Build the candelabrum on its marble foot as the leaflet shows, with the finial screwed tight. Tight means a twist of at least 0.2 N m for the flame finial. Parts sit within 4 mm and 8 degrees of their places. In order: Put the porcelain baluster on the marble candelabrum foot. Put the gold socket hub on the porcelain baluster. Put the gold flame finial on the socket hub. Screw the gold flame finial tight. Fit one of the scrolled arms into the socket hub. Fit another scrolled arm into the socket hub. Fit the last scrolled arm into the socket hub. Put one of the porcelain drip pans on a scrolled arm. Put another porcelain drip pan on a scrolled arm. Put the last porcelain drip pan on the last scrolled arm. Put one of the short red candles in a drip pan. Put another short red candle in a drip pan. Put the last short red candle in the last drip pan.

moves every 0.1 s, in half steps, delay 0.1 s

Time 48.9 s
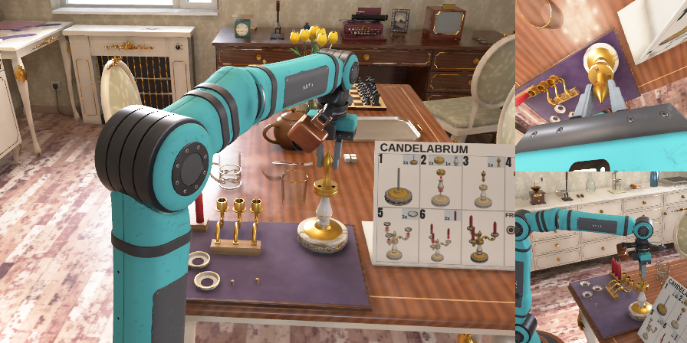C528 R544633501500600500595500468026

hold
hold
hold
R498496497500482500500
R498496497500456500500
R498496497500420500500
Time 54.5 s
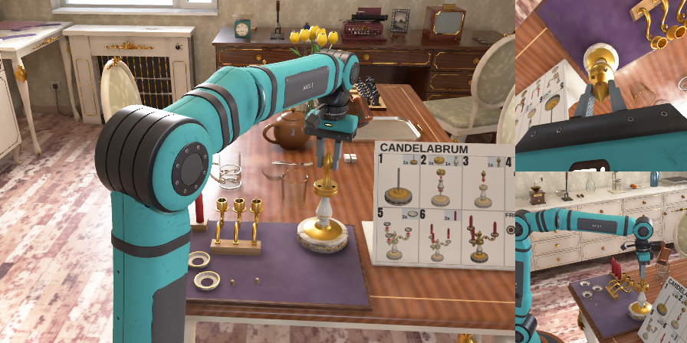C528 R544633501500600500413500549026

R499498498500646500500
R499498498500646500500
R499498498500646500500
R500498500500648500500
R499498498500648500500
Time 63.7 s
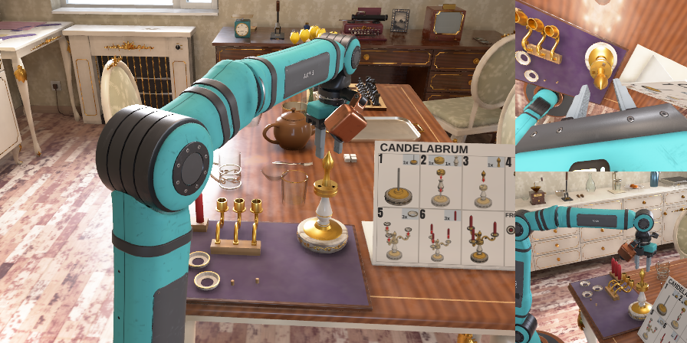C528 R543623501500600500585500552043

R447454484500514500500
R423502478500520500486
R407548476500526500500
R400584473500534500500
R399604471500538500500
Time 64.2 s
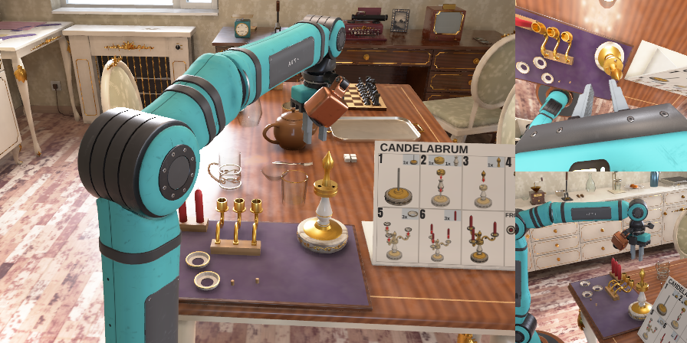C528 R533616499500600500591500542029

R402616472501542502500
R407620476501542502500
R411624478501542502500
R416626479500538500500
R424622480500534500500
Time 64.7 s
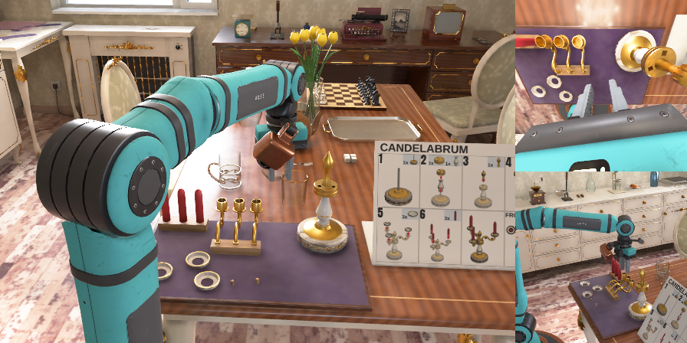C528 R513640494500600500599500515029

R436612482500526500500
R451594486501520502500
R467570489501512502500
R483548493501508502500
R492532496
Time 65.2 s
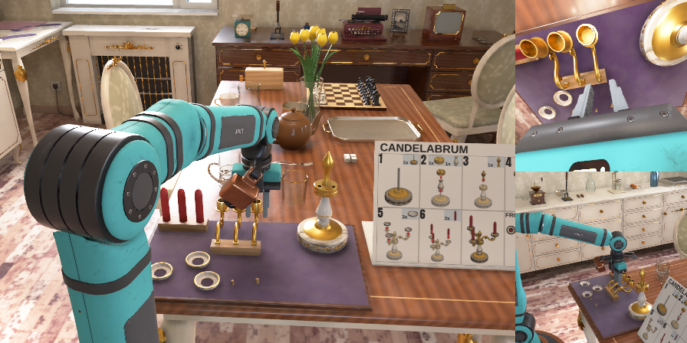C528 R501662491500600500600500496029

R496528498
R499530498
R499532498
R499530498
R499524498
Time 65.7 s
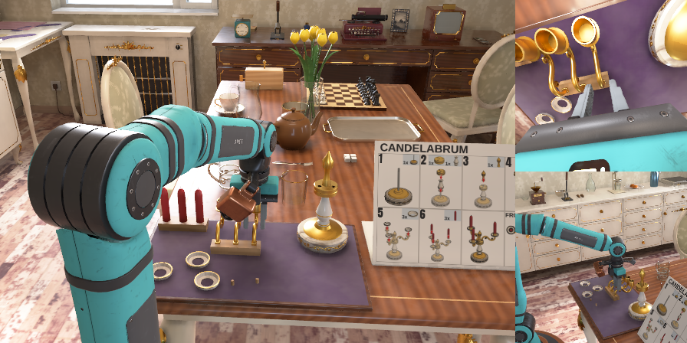C528 R500669491500600500600500495029

R499516498
R499510498
hold
hold
hold
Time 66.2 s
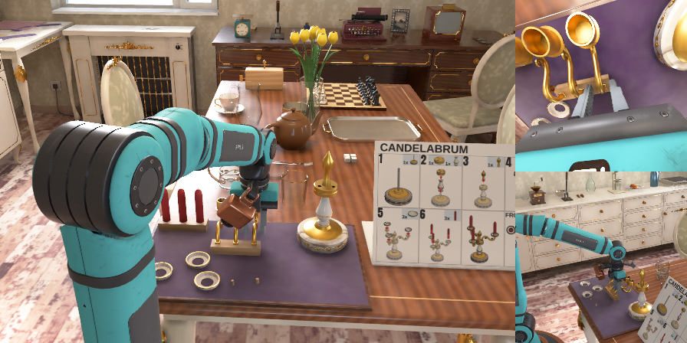C528 R500673491500600500600500495029

hold
R499496496500500500470
hold
hold
R499498498
hold
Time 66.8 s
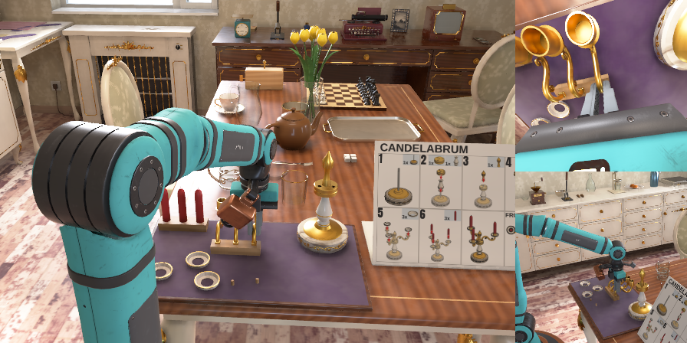C528 R500673491500600500600500495010

hold
R499492498
R499484498
R499464498
R499438498
R504414499502490499500
R513402501502470499500
R524396503502448499500
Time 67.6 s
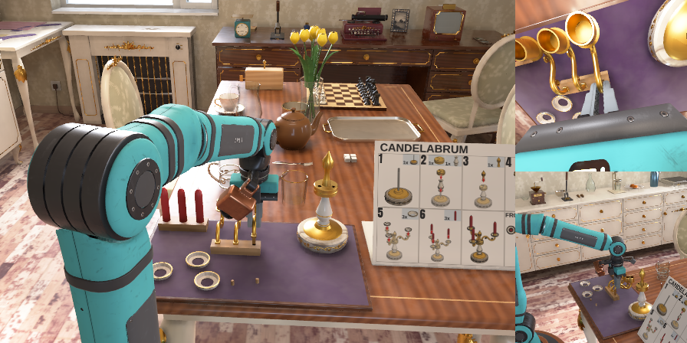C528 R500666491500600500600500496010

R532398504502430499500
R541404505502418499500
R543410506503412500500
R545416508501410502500
R545422508500410500500
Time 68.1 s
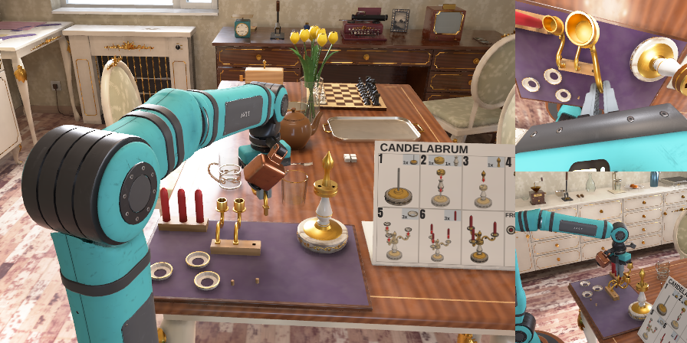C528 R507646492500600501591500542010

R545428508502410499500
R546432506502408499500
R551432506503408500500
R553434506501408502500
R557436508501410502500
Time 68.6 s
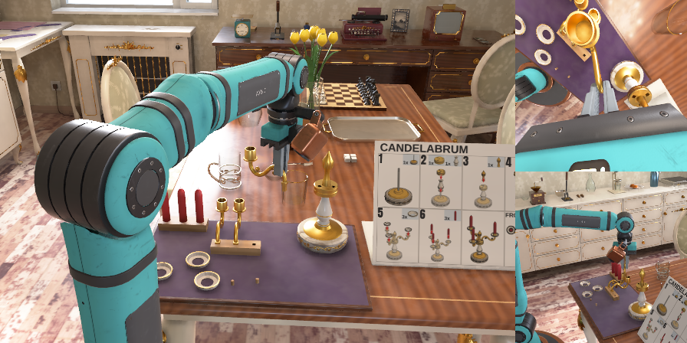C528 R516632494499600500547500588010

R563440509501410502500
R567456509500414500500
R570478509502422499500
R563508509502432499500
R546536506501442502500
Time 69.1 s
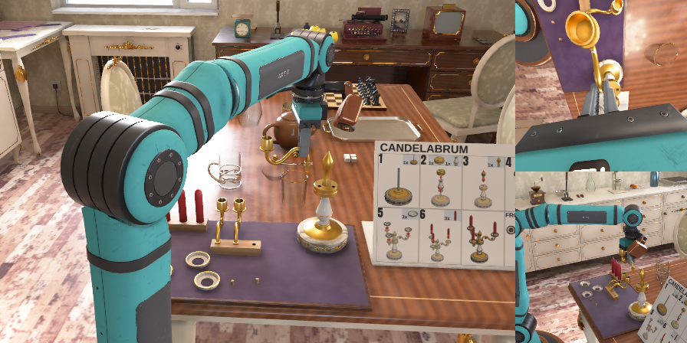C528 R529622496498600499486500599010

R527548503501452502500
R512548499500466500500
R503532498500480500500
R500516497500490500500
hold
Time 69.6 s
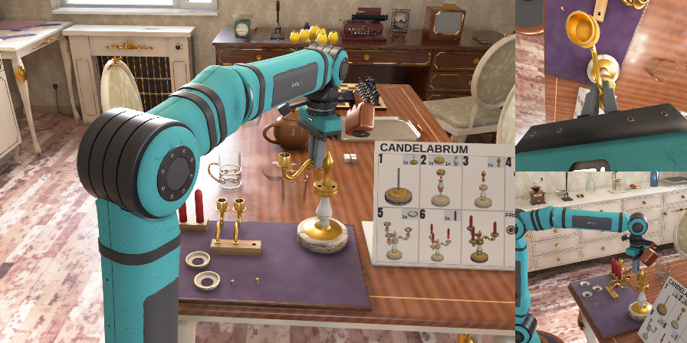C528 R536630497498600499456500590010

hold
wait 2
R499498498
R500500497
R502502499
R502504499
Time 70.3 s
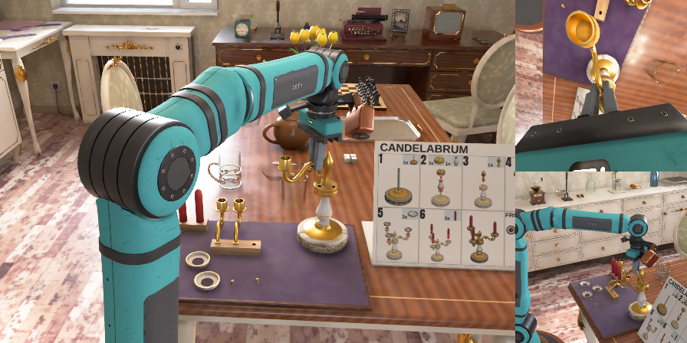C528 R536631497497600499454500589010

R502504499
R502506499
R500508497
R499510498
R499510498
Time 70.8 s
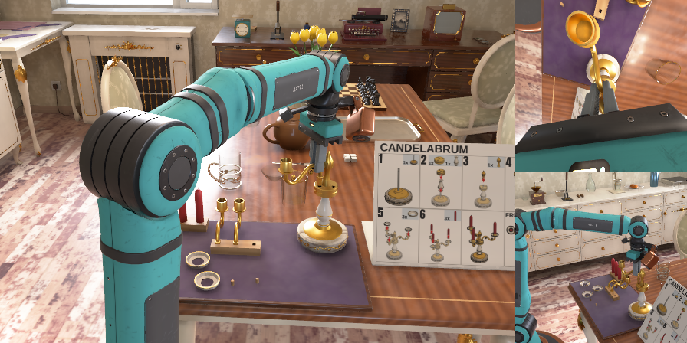C528 R536633498497600499454500589010

R499508498
R499508498501500502500
R499508498
R499510498
R499510498
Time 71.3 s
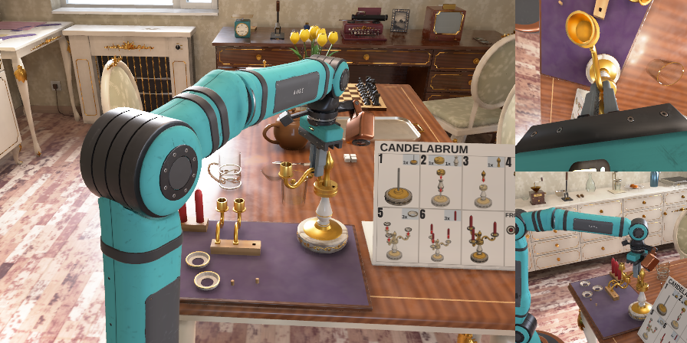C528 R537636498497600499454500589010

R498510497
R498508497
R498506497
hold
hold
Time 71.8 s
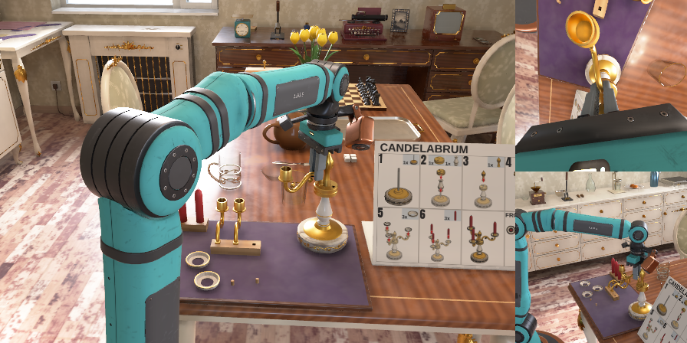C528 R536638498497600499454499589010

hold
R499500498500500500518
hold
hold
hold
R498494497
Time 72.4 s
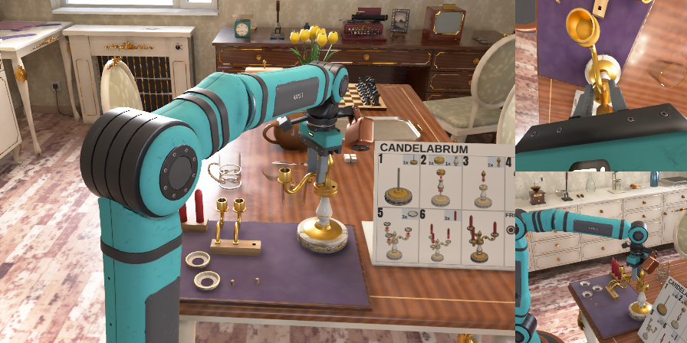C528 R536639498497600499454499589028

R498488497
R498476497
R499460498
R490442497500496500505
R474426494500488500500
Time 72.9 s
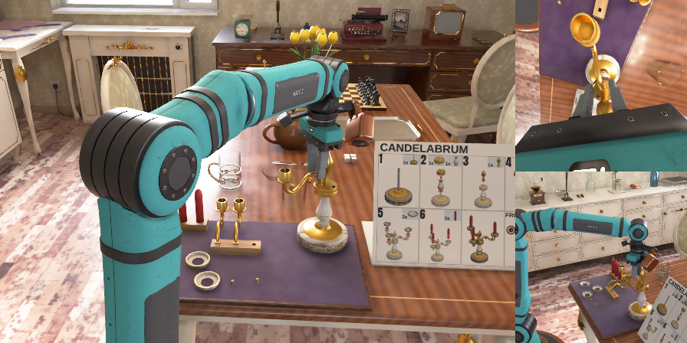C528 R536635498497600499454499589028

R443420489502476499500
R408424484502464499497
R378446481502454499500
R359476477500444500500
R355514478500438500500
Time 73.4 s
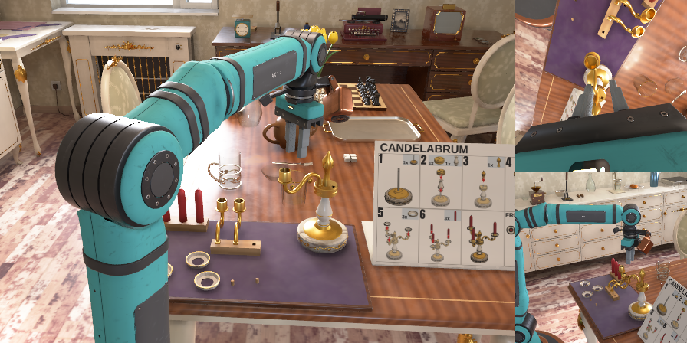C528 R521621496498600499437500577030

R362550478502432499500
R377584482502432499500
R397610482503432500500
R419628486501434502500
R442640487501438502500
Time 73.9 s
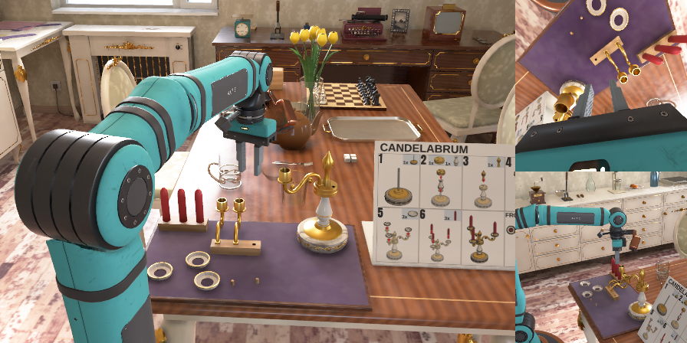C528 R496635492500600499408500540030

R460638492501448502500
R475624493503460500500
R487600495503472500500
R494576495503480500500
R497554495
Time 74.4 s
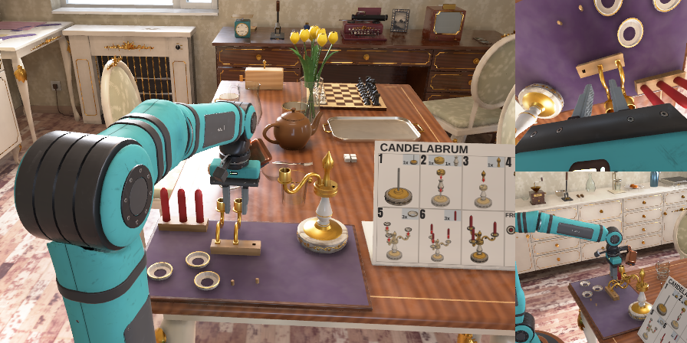C528 R489660491500600500400500509030

R498536497500494500500
R498528497
R499530498
R499532498
R500532500
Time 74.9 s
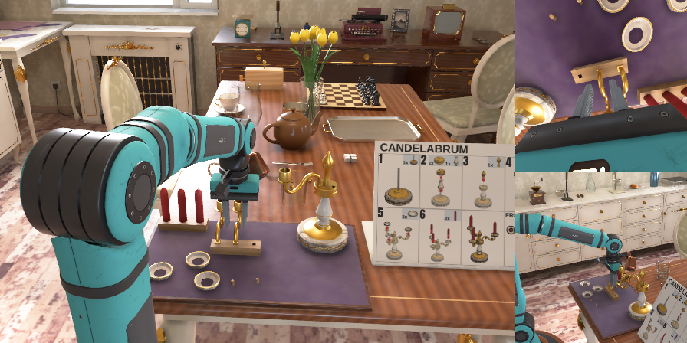C528 R489668491500600500400500505030

R499524498
R499516498
R499508498
hold
hold
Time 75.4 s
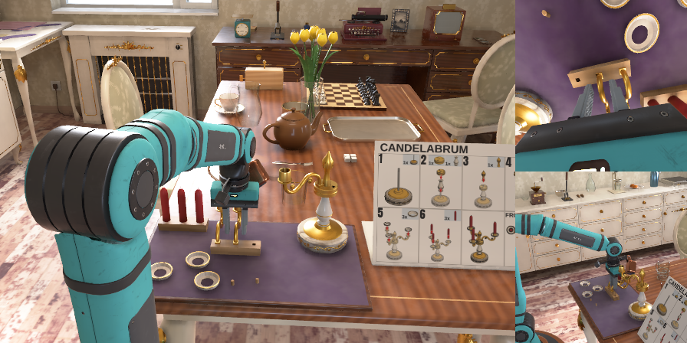C528 R489673491500600500400500505030

hold
R499498498500500500470
hold
hold
hold
R499496498
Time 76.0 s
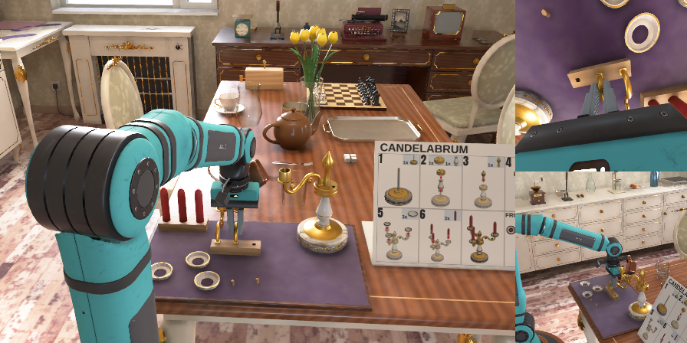C528 R489673491500600499400500505010

R499490498
R500476497
R499452498
R500424497
R504400499
R511380502502500499500
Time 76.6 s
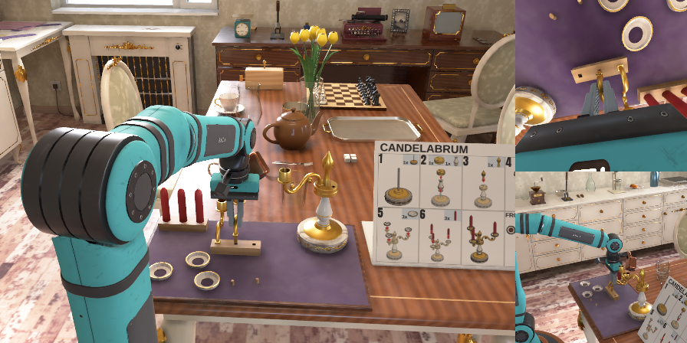C528 R489666491500600499400500505010

R525366507
R538364512
R558370520503500500500
R576378527
R595394533
